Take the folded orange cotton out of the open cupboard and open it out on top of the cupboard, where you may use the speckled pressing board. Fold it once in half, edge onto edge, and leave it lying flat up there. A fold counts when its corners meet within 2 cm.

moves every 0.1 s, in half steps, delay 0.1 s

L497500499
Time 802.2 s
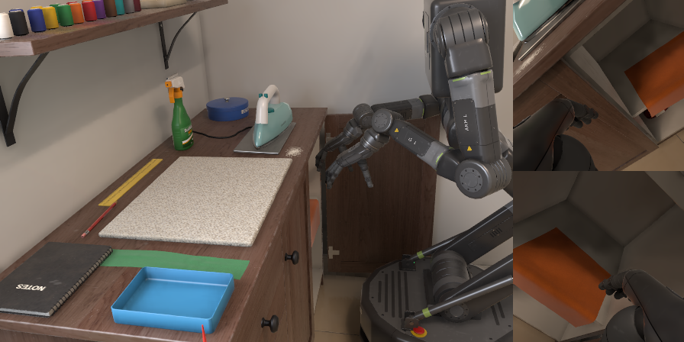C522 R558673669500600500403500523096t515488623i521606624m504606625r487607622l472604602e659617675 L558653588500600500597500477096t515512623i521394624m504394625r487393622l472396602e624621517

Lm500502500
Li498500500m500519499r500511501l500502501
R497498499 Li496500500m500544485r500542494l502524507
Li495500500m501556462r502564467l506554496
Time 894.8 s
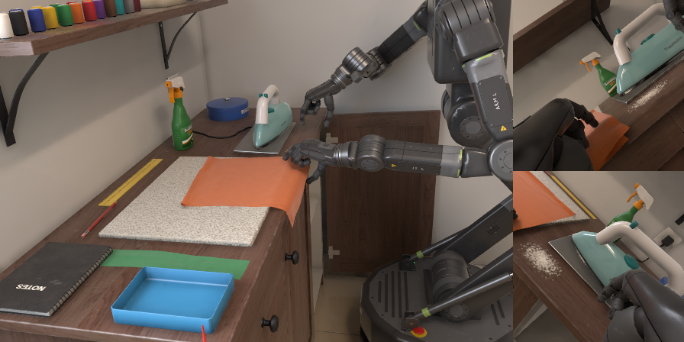C522 R536613621483599500402483498039t515510625i515584625m506544574r490540566l479539560e599585694 L519627562441574532565568466050t515498624i515408625m506457574r490459566l479461559e635608509

L503500519
L502498509
L499494502i500503500
L500490500
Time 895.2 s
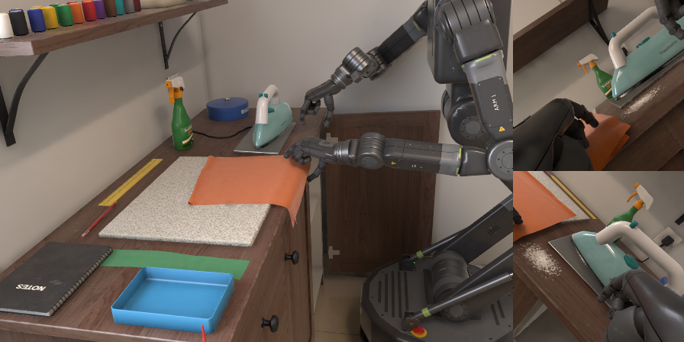C522 R536613621483599500402483498039t515510625i515584625m506544574r490540566l479539560e599585694 L520627565441574532565567465050t515498624i515409625m506457574r490459566l479461559e636609514

L498490499
Li500499500
Li500498500
hold
hold
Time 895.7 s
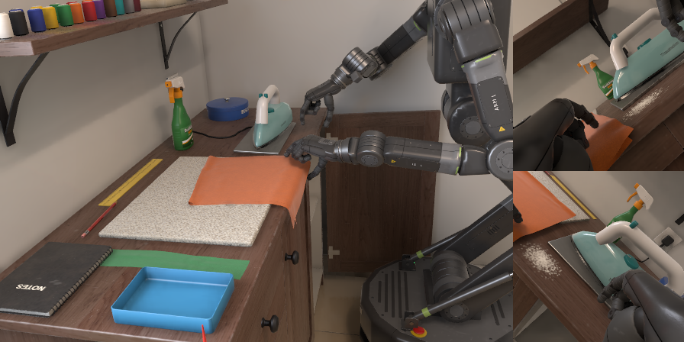C522 R536613621483599500402483498039t515510625i515584625m506544574r490540566l479539560e599585694 L519626565441574532565567465050t515498624i515409625m506457574r490459566l479461559e636609514

Le495498488
Le488492466
Le482486450
Le479484447
Le479486453
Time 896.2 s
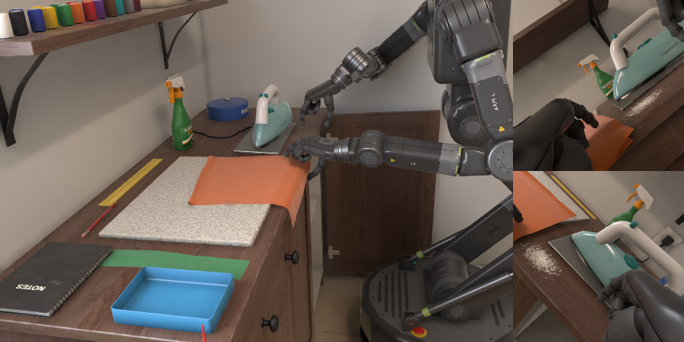C522 R536613621483599500402483498039t515510625i515584625m506544574r490540566l479539560e599585694 L519625565441574532565567465050t515498624i515409625m506457574r490459566l479461559e634608509

Le480486460
Le480486464
L499498502e480486466
Le481486468
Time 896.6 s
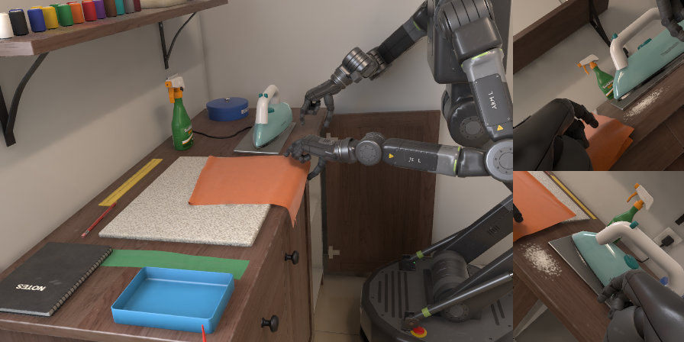C522 R536613621483598500402483498039t515510625i515584625m506544574r490540566l479539560e599585694 L519625565441574532565567465050t515498624i515409625m506457574r490459566l479461559e630605501

Le481486470
Le480486472
Le478486472
Le477484469
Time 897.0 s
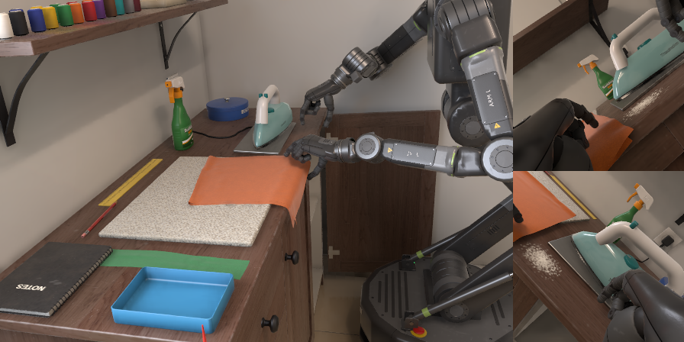C522 R536613621483599500402483498039t515510625i515584625m506544574r490540566l479539560e599585694 L519626565441574532565567465050t515498624i515409625m506457574r490459566l479461559e626603495

Le475482469
Le473480468
Le469478467
Le465476466
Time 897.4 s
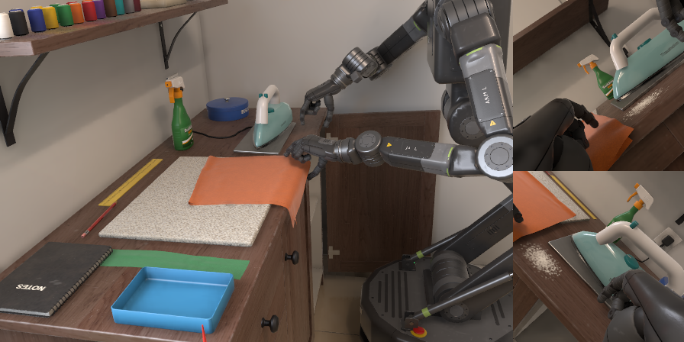C522 R536613621483599500402483498039t515510625i515584625m506544574r490540566l479539560e599585694 L519626565441574532565567465050t515498624i515409625m506457574r490459566l479461559e622599489

L507498514500490500500
L515496531498478499500e508522531
L522494543499470498500e527544565
L518490542498466499500e533548579
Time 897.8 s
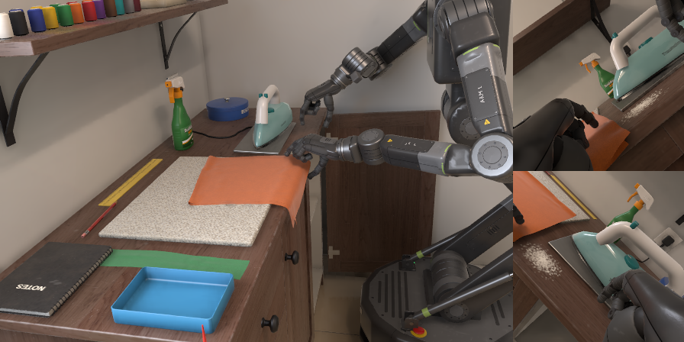C522 R536613621483599500402483498039t515510625i515584625m506544574r490540566l479539560e599585694 L520626566440574530567567468050t515498624i515409625m506457574r490459566l479461559e619599488

L513490538500464500500e537552596
L505488534500462500500e533546602
L499488527500470500500
L493488519500480500500
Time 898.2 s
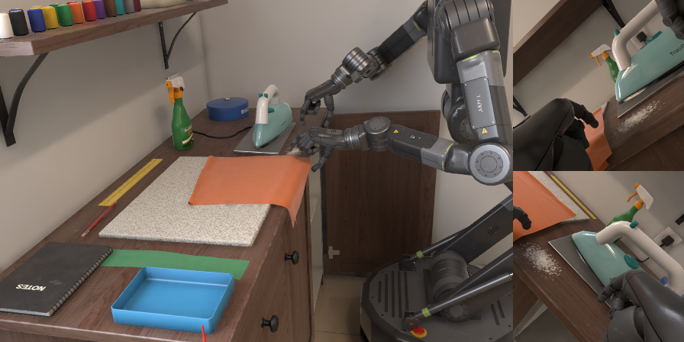C522 R536613621483599500402483498039t515510625i515584625m506544574r490540566l479539560e599585694 L523624574434574513573567486050t515498624i515409625m506457574r490459566l479461559e625608505

L487488511
L484488506500496500500
L489492503
hold
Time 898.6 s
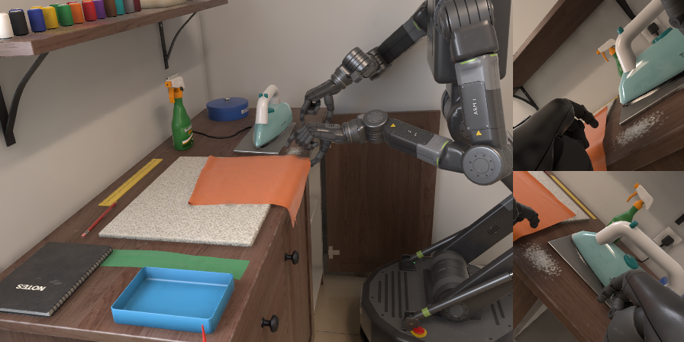C522 R536613621483599500402483498039t515510625i515584625m506544574r490540566l479539560e599585694 L521621576433574507574567493050t515498624i515409625m506457574r490459566l479461559e625611514

hold
hold
L498494499
L496488499
L494484498
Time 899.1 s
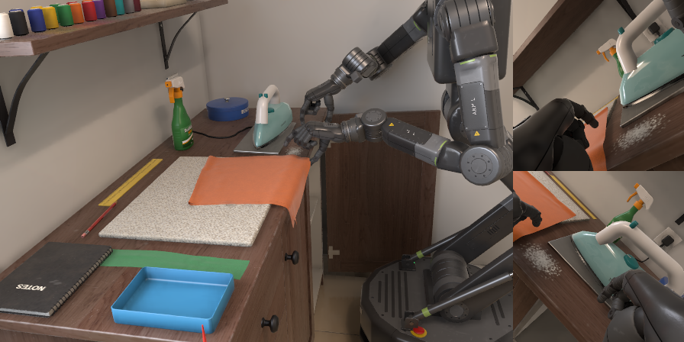C522 R536613621483599500402483498039t515510625i515584625m506544574r490540566l479539560e599585694 L520621576434574507574567493050t515498624i515409625m506457574r490459566l479461559e624612514

L496484499
L498486499
L498486499
L498488499
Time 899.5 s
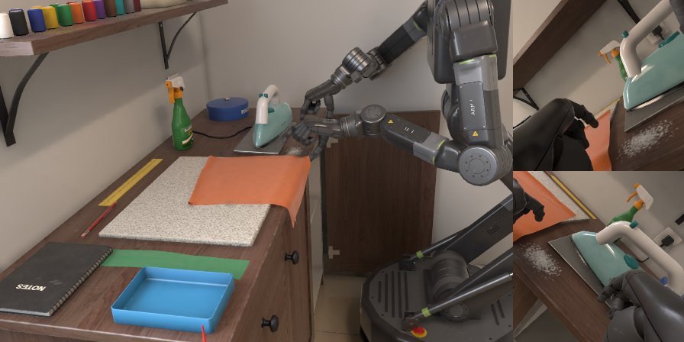C522 R536613621483599500402483498039t515510625i515584625m506544574r490540566l479539560e599585694 L520618576434574507574567493050t515498624i515409625m506457574r490459566l479461559e623612514

L498488499
L500492500
Lt501498501
hold
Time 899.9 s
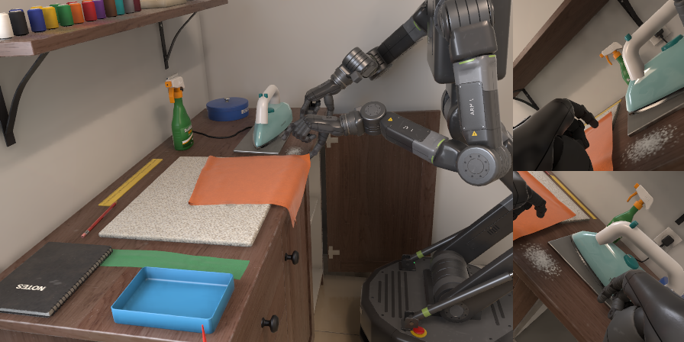C522 R536613621483599500402483498039t515510625i515584625m506544574r490540566l479539560e599585694 L520616576434574507574567493051t515499624i515409625m506457574r490459566l479461559e622612514

Lt500499500
hold
L498498499
L497496495
L498496491
L499496489
L498496491
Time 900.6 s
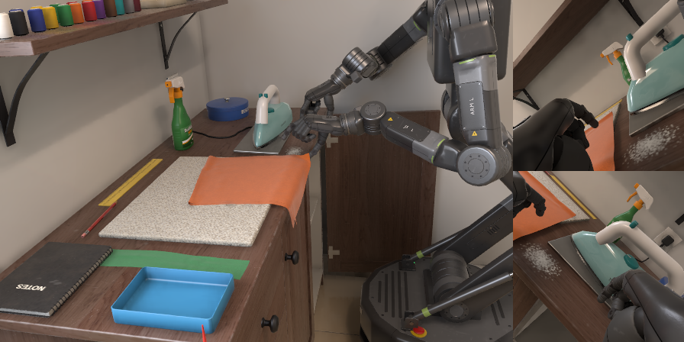C522 R536613621483599500402483498039t515510625i515584625m506544574r490540566l479539560e599585694 L520615575433574506574567493049t515497624i515409625m506457574r490459566l479461559e622611513

L496496491
L496496493
L494496492
L496496493
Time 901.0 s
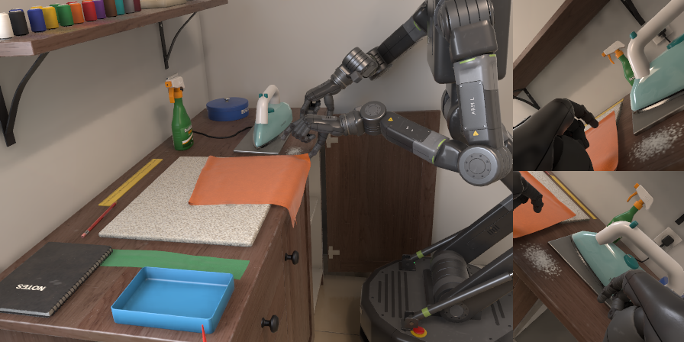C522 R536613621483599500402483498039t515510625i515584625m506544574r490540566l479539560e599585694 L519615574434574507574567493049t515497624i515409625m506457574r490459566l479461559e622611511

hold
hold
hold
R505498520 L499500498499488496500
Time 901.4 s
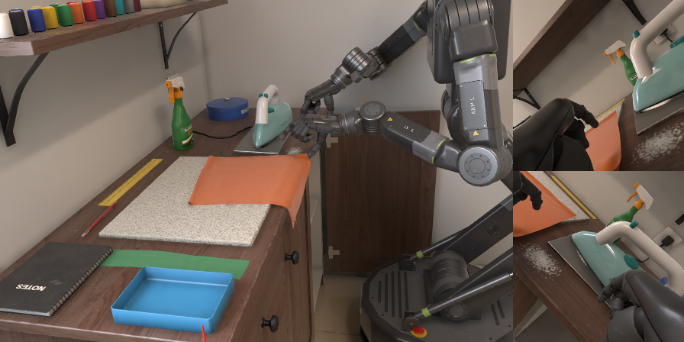C522 R536613621483599500402483498039t515510625i515584625m506544574r490540566l479539560e599585694 L519615573433574507574567493049t515497624i515409625m506457574r490459566l479461559e622611511

R511496538 L499500498500474494500e503516552
R514494551 L497500497500466492500e494518563
R514494551 L497500497500464492500e480514553
R514494551 L497500495501464490500e471510546
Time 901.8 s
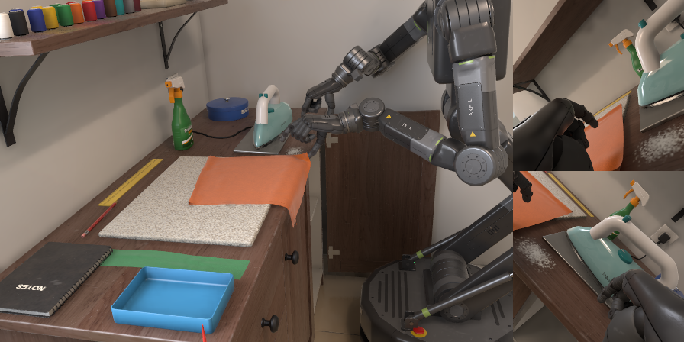C522 R538613626483598500402483498039t515510625i515584625m506544574r490540566l479539560e603583699 L519615572436577498577564503049t515497624i515409625m506457574r490459566l479461559e622613518

R499498502499500502500 L505494512499510504500e507496487
Le520492472
R504500501498500499500 L506496508498520506500
hold
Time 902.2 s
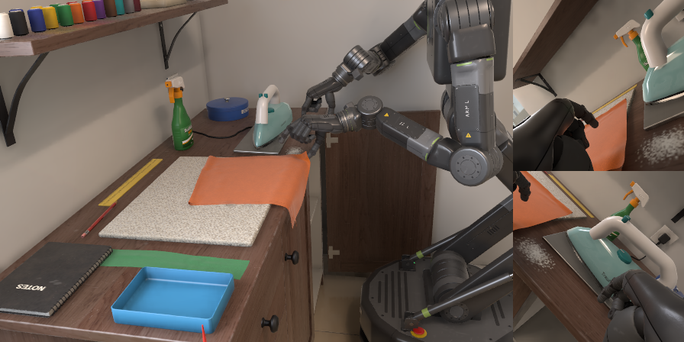C522 R538613626482598499402482497039t515510625i515584625m506544574r490540566l479539560e603583699 L518615571436577496577564505049t515497624i515409625m506457574r490459566l479461559e622613519

hold
R499500498
R498498491
R496498484
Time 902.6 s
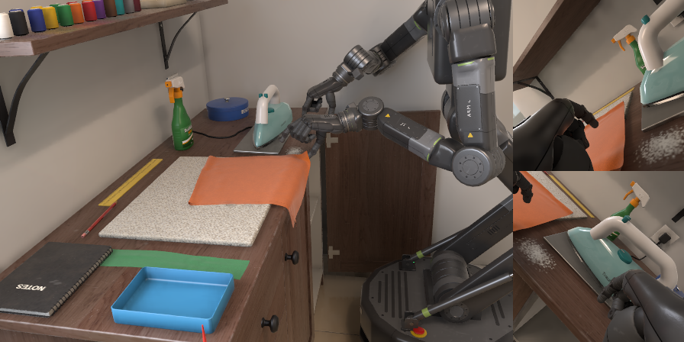C522 R538612626483599499402483497039t515510625i515584625m506544574r490540566l479539560e603583699 L518615571436577497577564504049t515497624i515409625m506457574r490459566l479461559e622613519

R494498482
hold
hold
hold
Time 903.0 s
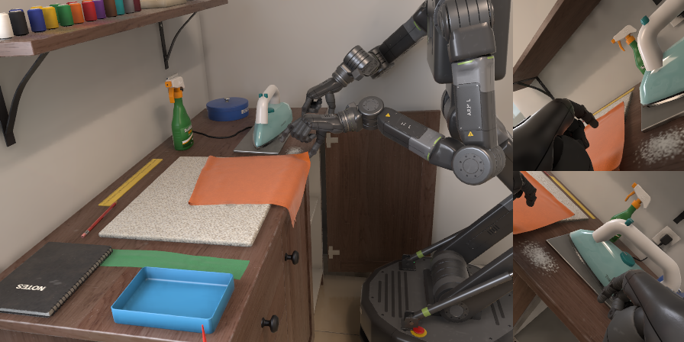C522 R538612623483599499402483497039t515510625i515584625m506544574r490540566l479539560e601584696 L518615572436577497577564504049t515497624i515409625m506457574r490459566l479461559e622613518

L499498504
R498496501499500502500
R489476503499500512500 L499500502
R473438507500498531500e495478517
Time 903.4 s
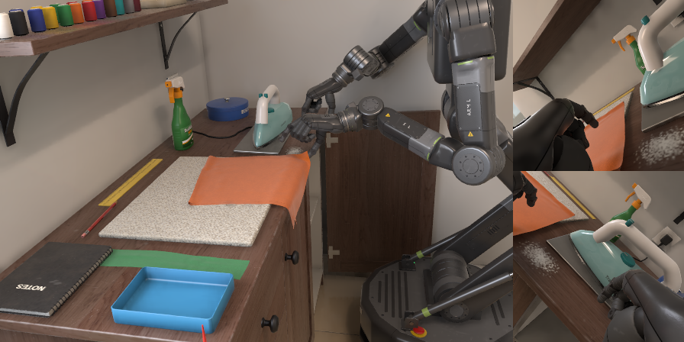C522 R538612623483598499402483497039t515510625i515584625m506544574r490540566l479539560e601584696 L518615572436577497577564504049t515497624i515409625m506457574r490459566l479461559e622613519

R462396511499496551500e492460529
R464374509498494562500e493452535
R478384505496494555500e496460530
R498498501499500502500
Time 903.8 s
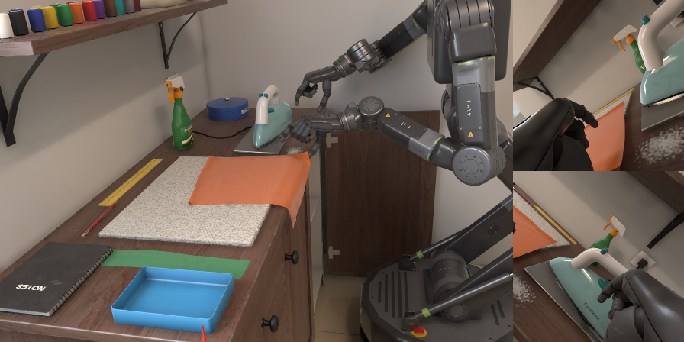C522 R532600624462593498407462495039t515510625i515584625m506544574r490540566l479539560e600580700 L518615571436577497577564504049t515497624i515409625m506457574r490459566l479461559e622613519

hold
hold
hold
hold
Re503508495
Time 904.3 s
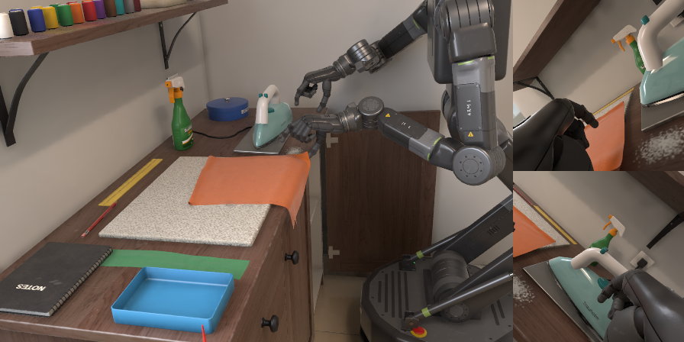C522 R532600624462593498408462496039t515510625i515584625m506544574r490540566l479539560e600580700 L518615572436577497577564504049t515497624i515409625m506457574r490459566l479461559e622613519

Re517530484
R500498500e530552473
Re539564463
Re540564457
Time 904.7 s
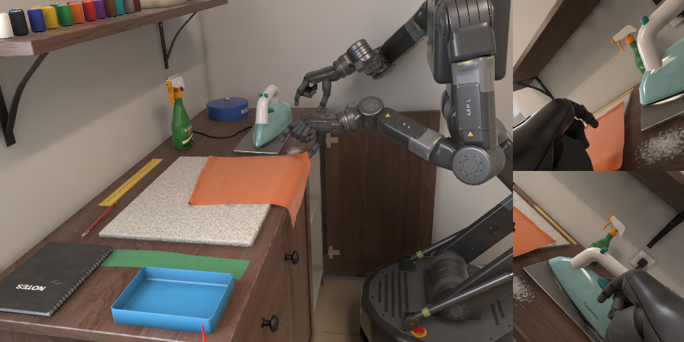C522 R532600624462593498407462496039t515510625i515584625m506544574r490540566l479539560e603585697 L518615572436577497577564504049t515497624i515409625m506457574r490459566l479461559e622613519

Re539560452
Re540558448
Re536550449
hold
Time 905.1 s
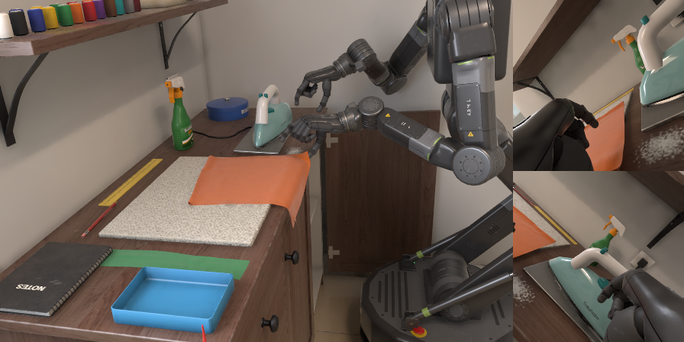C522 R532600624462593498407462496039t515510625i515584625m506544574r490540566l479539560e611597688 L518615572436577497577564504049t515497624i515409625m506457574r490459566l479461559e622613519

hold
hold
L499500498501484496500e484504514
L497500495502470492500e466508528
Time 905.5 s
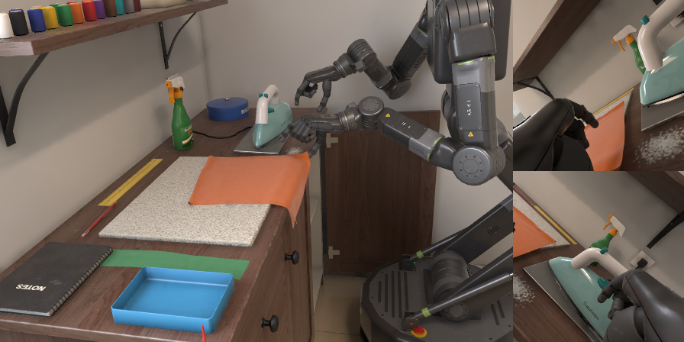C522 R532600624462593498408462496039t515510625i515584625m506544574r490540566l479539560e613601684 L518615571436577497577564504049t515497624i515409625m506457574r490459566l479461559e622613519

L497498495505460489500e451510537
L495500495503460488500e444506539
L496500493503460488500e440504538
L496500493503460488500e437500537
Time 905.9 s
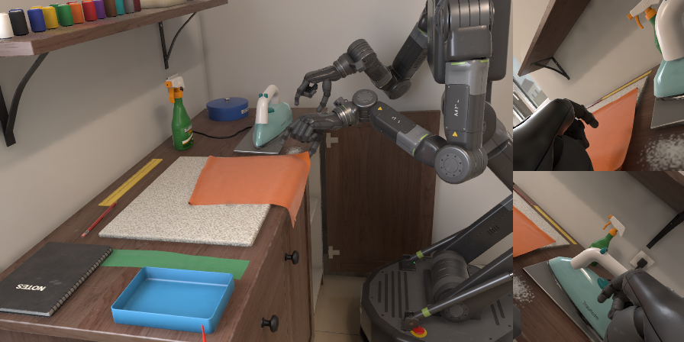C522 R532600624462593498408462496039t515510625i515584625m506544574r490540566l479539560e613600684 L518615570444581483577558526049t515497624i515409625m506457574r490459566l479461559e614615524

L496500491503460488500e442498541
L496498493503462488500e458498551
L499500496502474492500
R500500500
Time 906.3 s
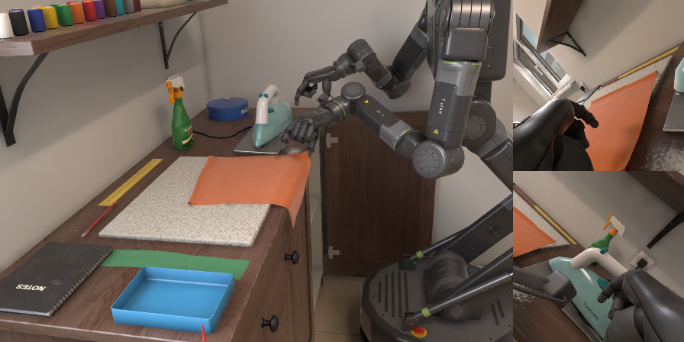C522 R532600624462593498408462496039t515510625i515584625m506544574r490540566l479539560e613600684 L518616568456585472571552547049t515497624i515409625m506457574r490459566l479461559e603614532

hold
hold
hold
hold
Lt500499500i500501500
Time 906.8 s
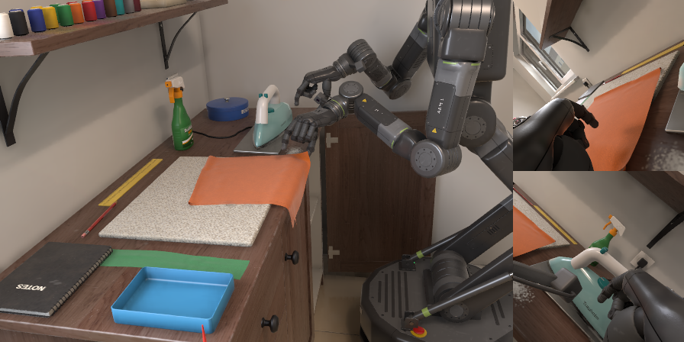C522 R532600624462593498408462496039t515510625i515584625m506544574r490540566l479539560e613600684 L518616568457586471570552549049t515497624i515409625m506457574r490459566l479461559e602614535

L502500501t500494500i500506500
L503502503
L503504503t500495500i500506500
L503504503t500495500i500506500
L503504503t500496500i500506500
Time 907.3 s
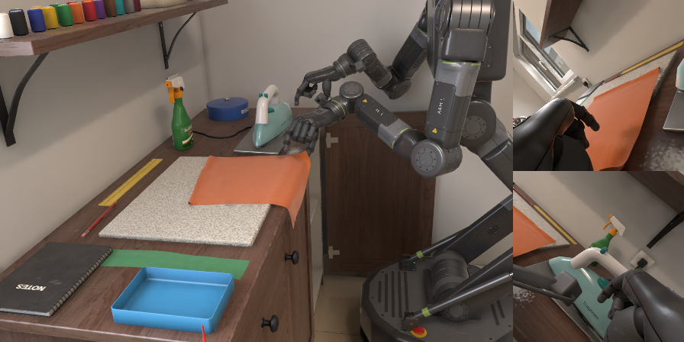C522 R532600624462593498408462496039t515510625i515584625m506544574r490540566l479539560e613600684 L519616568457586471571552548040t515492624i515416625m506457574r490459566l479461559e603615535

L505502503t500496500i500505500
L505502503t500496500i500505500
L505502503i500505500
L503504503t500496500i499505500
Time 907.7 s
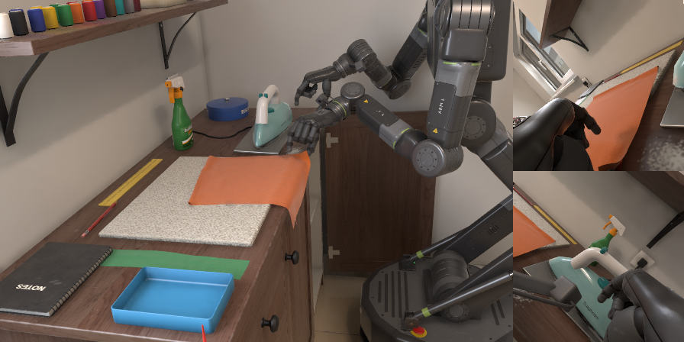C522 R532600624462593498408462496039t515510625i515584625m506544574r490540566l479539560e613600684 L520617569457586471571552548033t515487624i515422625m506457574r490459566l479461559e604615535

L504504501t500496500i499505500
L504502501t500496500i500504500
L503502503t500496500i500505500
L501502502t500496500i500505500
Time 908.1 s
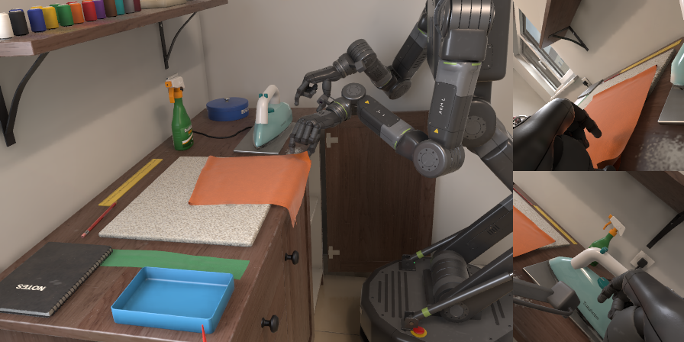C522 R532600624462593498408462496039t515510625i515584625m506544574r490540566l479539560e613600684 L521618569457586471571552548025t515482624i515428625m506457574r490459566l479461559e604615535

L500502500t500496500i500505500
L501502498t500496500i500505500
Lt500496500i500505500
L501502498t500496500i500505500
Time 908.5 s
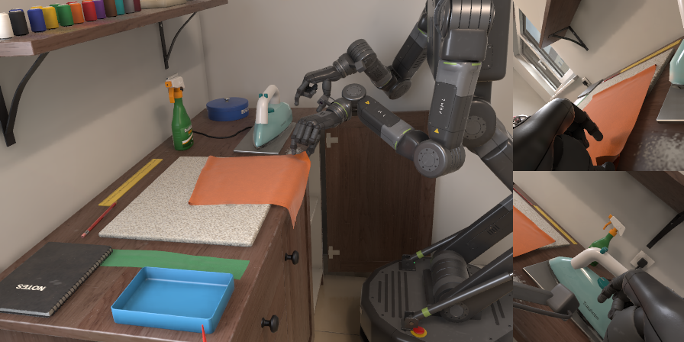C522 R532600624462593498408462496039t515510625i515584625m506544574r490540566l479539560e613600684 L521618569457586471571552548019t515478624i515433625m506457574r490459566l479461559e605615536

L499502498t500496500i500505500
L499504498t500496500i501505500
Lt500495500i501505500
L502502501t500495500i501505500
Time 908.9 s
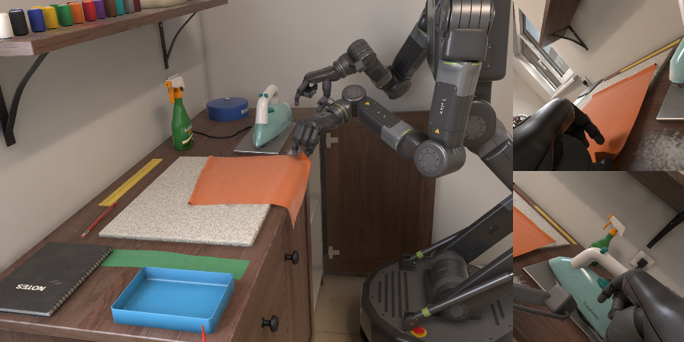C522 R532600624462593498408462496039t515510625i515584625m506544574r490540566l479539560e613600684 L521619569457586471571552548010t515473624i516440626m506457574r490459566l479461559e605615535

L504502501t500495500i500505500
L506502502t500495500i500505500
L505502503t500495500i500505500
L503502503t500495500i501506499
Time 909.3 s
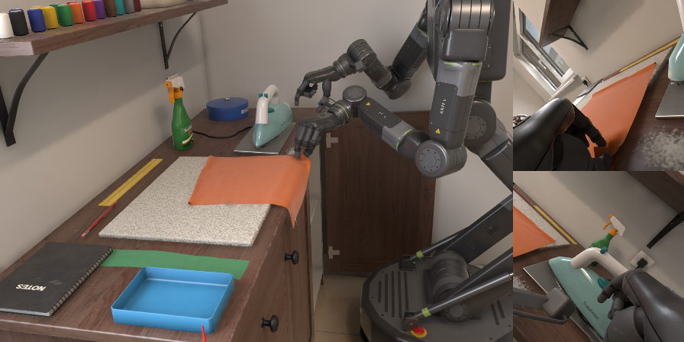C522 R532600624462593498408462496039t515510625i515584625m506544574r490540566l479539560e613600684 L521620569457586471571552548002t515468624i516445626m506457574r490459566l479461559e605615535

L503502503t500495500i501506499
Lt500495500i501505499
L500500500t500495500
Lt500494500
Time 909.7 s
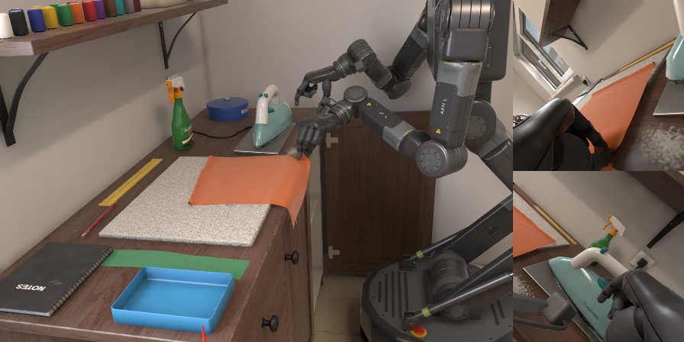C522 R532600624462593498408462496039t515510625i515584625m506544574r490540566l479539560e613600684 L522620570457586471571552548000t515463625i517449625m506457574r490459566l479461559e606615535

Li500503499
Lt500490497i501508497r500500499
Lt501484494i502515494m500500497r500500497l500499498
Lt502478491i504520491l501500497
Li504520491m500500497r500500497l501499497
Lm500500497r500500497l501499498
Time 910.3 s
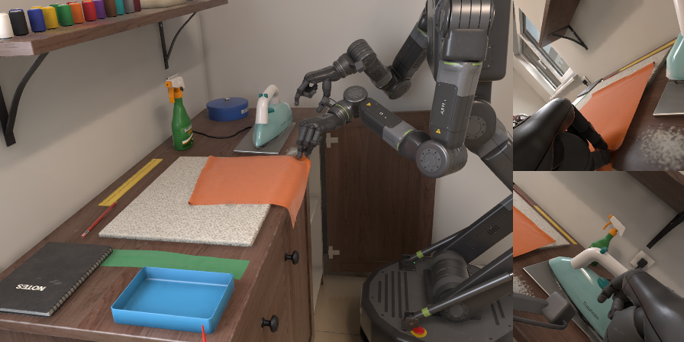C522 R532600624462593498408462496039t515510625i515584625m506544574r490540566l479539560e613600684 L522620570457586471571552548000t515463626i517451625m506456572r490459564l478461558e606615535

Lm500500497l501499498
Lm500500497r500500497l500500498
Lm500500497l500500498
Lm500500497r500499497l500500498
Lm500500497r500499497l500499498
Lm500500497l500499498
Lm500499498r500499498
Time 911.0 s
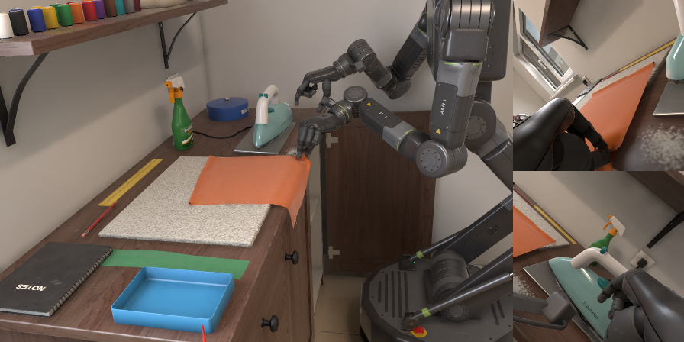C522 R532600624462593498408462496039t515510625i515584625m506544574r490540566l479539560e613600684 L522620570457586471571552548000t515463625i517450625m506456566r490459559l479460553e606615535

Lm500499498l500499499
Lm500499499r500499499
hold
hold
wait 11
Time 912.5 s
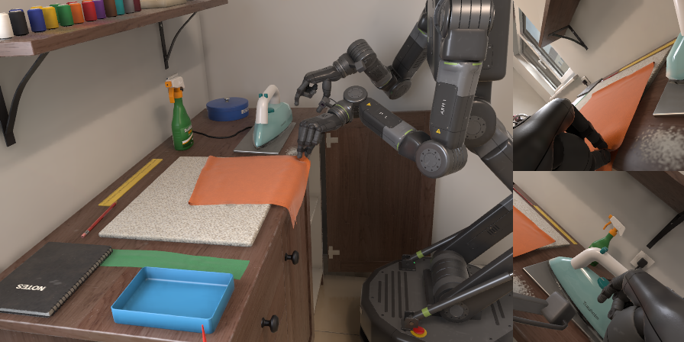C522 R532600624462593498408462496039t515510625i515584625m506544574r490540566l479539560e613600684 L522620570457586471571552548000t515463625i517450625m506455563r490458556l478458551e606615535

hold
hold
hold
hold
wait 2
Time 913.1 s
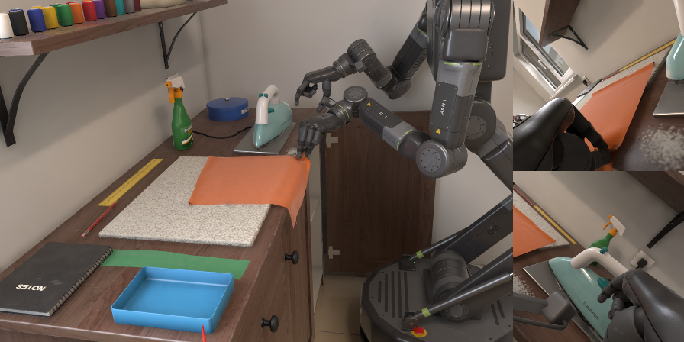C522 R532600624462593498408462496039t515510625i515584625m506544574r490540566l479539560e613600684 L522620570457586471571552548000t515463625i517450625m506455563r490458556l478458551e606615535

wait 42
R504500493t500495500i500504500 L487472488501504498500
R509502482t500494500i500506500 L471446476501508496500e467496483
R512508468499500502500 L456428464503512497500
R512516455499502504500 L449432456503514495500
